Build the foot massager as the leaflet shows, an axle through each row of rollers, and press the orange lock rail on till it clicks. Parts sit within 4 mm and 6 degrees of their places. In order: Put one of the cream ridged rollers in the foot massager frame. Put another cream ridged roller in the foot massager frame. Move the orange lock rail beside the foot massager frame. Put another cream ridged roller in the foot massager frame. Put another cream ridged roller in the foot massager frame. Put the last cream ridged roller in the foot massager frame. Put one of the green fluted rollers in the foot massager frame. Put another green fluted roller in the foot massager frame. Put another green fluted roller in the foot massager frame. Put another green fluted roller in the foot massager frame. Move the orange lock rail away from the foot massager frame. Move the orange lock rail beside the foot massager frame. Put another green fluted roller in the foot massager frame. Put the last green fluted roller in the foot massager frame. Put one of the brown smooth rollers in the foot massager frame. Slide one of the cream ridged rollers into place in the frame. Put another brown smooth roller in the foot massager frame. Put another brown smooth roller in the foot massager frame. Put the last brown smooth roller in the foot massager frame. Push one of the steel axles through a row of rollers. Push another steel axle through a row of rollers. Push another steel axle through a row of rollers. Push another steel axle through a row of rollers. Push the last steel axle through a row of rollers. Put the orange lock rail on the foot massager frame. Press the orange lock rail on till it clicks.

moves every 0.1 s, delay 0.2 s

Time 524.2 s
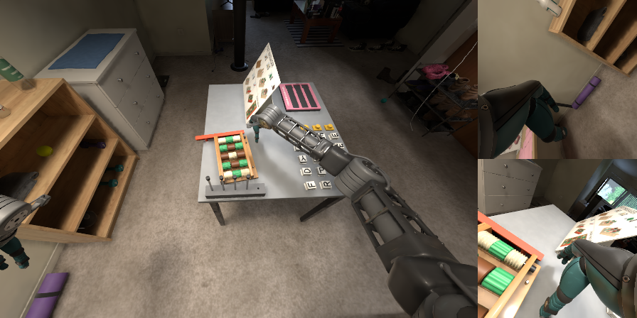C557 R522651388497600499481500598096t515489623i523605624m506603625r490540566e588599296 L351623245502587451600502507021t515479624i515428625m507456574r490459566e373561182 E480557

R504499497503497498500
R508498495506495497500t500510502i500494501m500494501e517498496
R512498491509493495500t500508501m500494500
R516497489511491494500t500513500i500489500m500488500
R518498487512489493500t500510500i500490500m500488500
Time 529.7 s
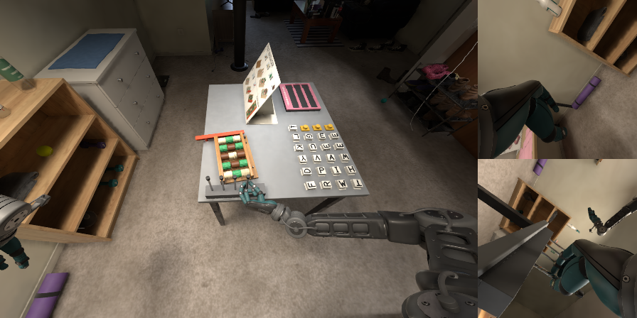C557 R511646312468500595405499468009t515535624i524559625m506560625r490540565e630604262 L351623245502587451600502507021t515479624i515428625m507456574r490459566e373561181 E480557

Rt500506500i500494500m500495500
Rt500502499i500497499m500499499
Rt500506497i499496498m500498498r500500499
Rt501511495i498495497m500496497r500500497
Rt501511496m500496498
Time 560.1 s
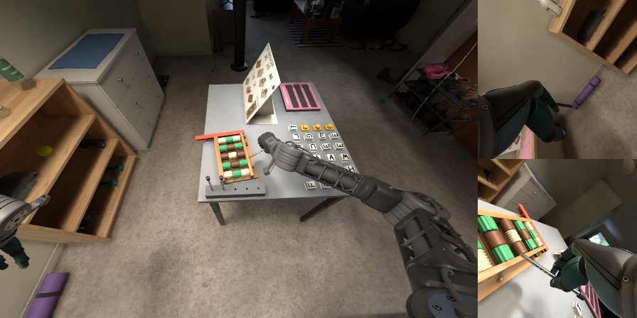C557 R533641356514593533453477585003t515537625i524556625m506554625r489543555e618606276 L351623245502587451600502507021t515479624i515428625m507456574r490459566e373561182 E480557

R511512517488511508500
R511512517488511508500
R510513516488510507500
R508515515489509506500
R503519510492507504500
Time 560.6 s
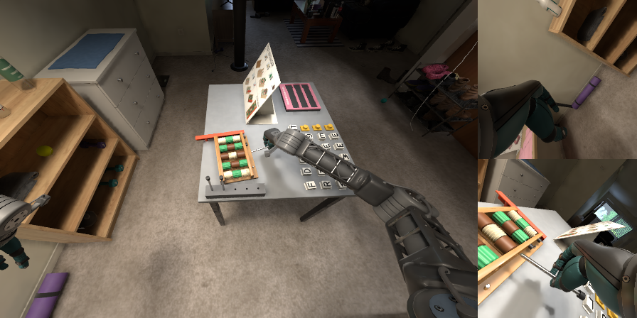C557 R539648364505599510473492596003t515537625i524556625m506554625r489543555e613607278 L351623245502587451600502507021t515479624i515428625m507456574r490459566e373561182 E480557

R498523505496504503500e491505502
R495522501
R496517500
R497509500
hold
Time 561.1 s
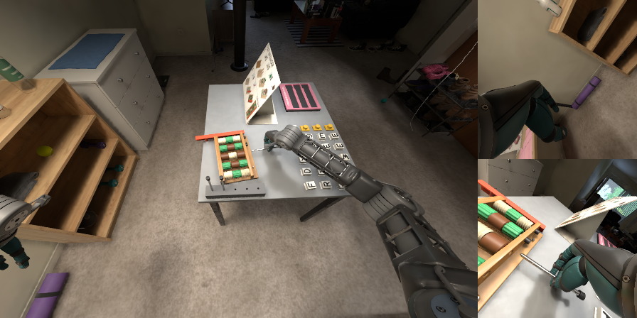C558 R537664370500600500481500598003t515537625i524556625m506554625r489543555e607616282 L349629249501587451600502506021t515479624i515428625m507456574r490459566e371567186 E480557

R500500500t499510496i499497499m500494497
R500500500
hold
R499500500
R498500500499499501500
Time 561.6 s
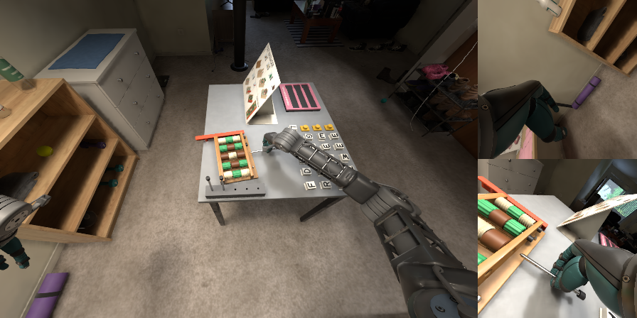C558 R537666370500600500481500598003t515537624i523556625m507554625r489543555e607617282 L349629249501587451600502506021t515479624i515428625m507456574r490459566e371567186 E480557

R498500500499498501500
R498500500500498501500
R497500500500498501500
R497501500500498502500
R497500500500498502500
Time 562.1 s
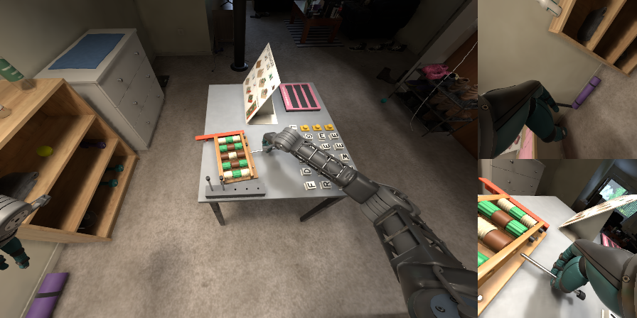C558 R536666370498600500479500598003t515537624i523556625m507554625r489543555e607617282 L349629249501587451600502506021t515479624i515428625m507456574r490459566e371567186 E480557

R497500500500498501500
R496500500
R494500500t500509497i500497499
R494500499
R494500498
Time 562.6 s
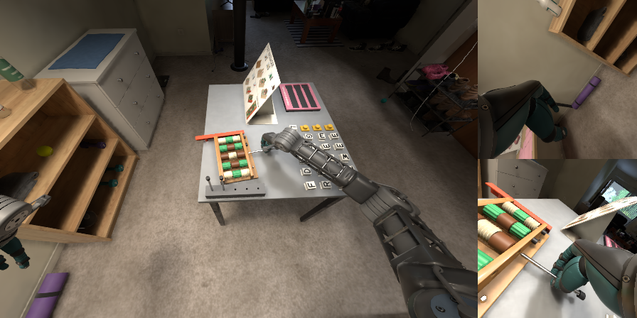C558 R534666370496600499476500597003t515537624i523556625m507554625r489543555e606617282 L349629249501587451600502506021t515479624i515428625m507456574r490459566e371567186 E480557

R494500498
R493499499
R493499499
R494499499
R495500499
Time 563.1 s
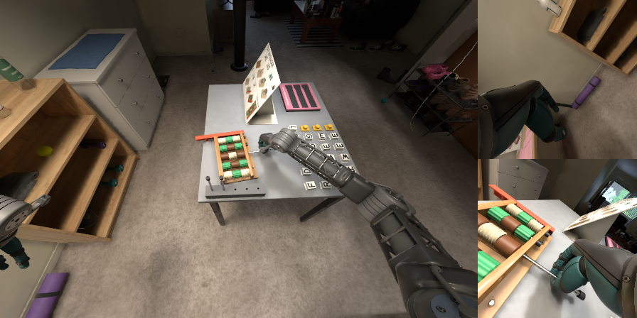C558 R531666370496600499476500597003t515537624i524556625m507554625r489543555e604618283 L349629249501587451600502506021t515479624i515428625m507456574r490459566e371567186 E480557

R495500499
R494500499
R494500499
R494500499
R495500499
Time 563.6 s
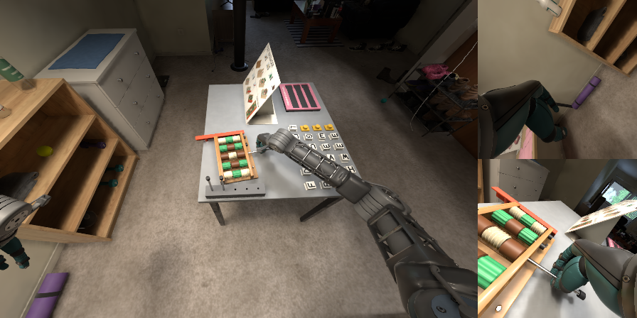C558 R528666369496600499476500597003t515537624i524556625m507554625r489543555e602619283 L349629249501587451600502506021t515479624i515428625m507456574r490459566e371567186 E480557

R495500499
R495500499
R494500499
R494500499
R494500499
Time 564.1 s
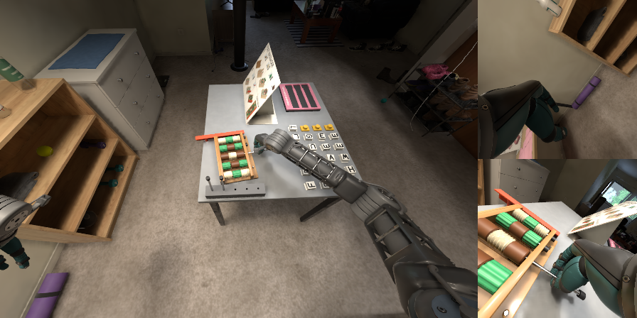C558 R525666369496600499476500597003t515537624i524556625m507554625r489543555e601619284 L349629249501587451600502506021t515479624i515428625m507456574r490459566e371567186 E480557

R494500499
R494500499
R494500499
R494500499
R494500498
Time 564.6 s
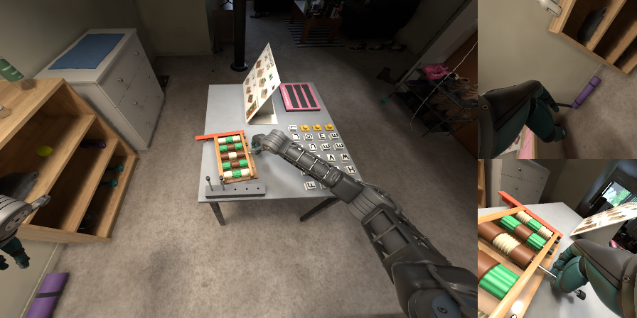C558 R522666368496600499476500597003t515537624i524556625m507554625r489543555e599620284 L349629249501587451600502506021t515479624i515428625m507456574r490459566e371567186 E480557

R494499498t501509498m499493497
R494499499
R494499499
R494500499
hold
